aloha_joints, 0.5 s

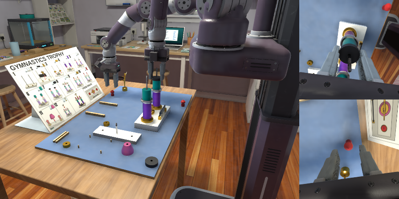R joints 0 90 -6 49 0 47 91, 602 -187 75, 0 0 -100, 100 -1 0, 42. L joints -46 43 11 112 -1 14 137, 310 -69 185, 0 0 -100, -100 0 0, 41. Torso joints 808. Base. Camera 41 790 471, 30 -86 -40, -94 -33 0
[-0.806, 0.745, 0.198, 1.950, -0.012, 0.245, 2.386, 0.43, -0.005, 1.576, -0.102, 0.856, 0.000, 0.813, 1.585, 0.45, 0.808, 0.000, 0.000, 0.000]

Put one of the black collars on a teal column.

[-0.804, 0.749, 0.199, 1.947, -0.011, 0.245, 2.383, 0.59, -0.005, 1.574, -0.102, 0.857, 0.000, 0.813, 1.584, 0.45, 0.808, 0.000, 0.000, 0.001]
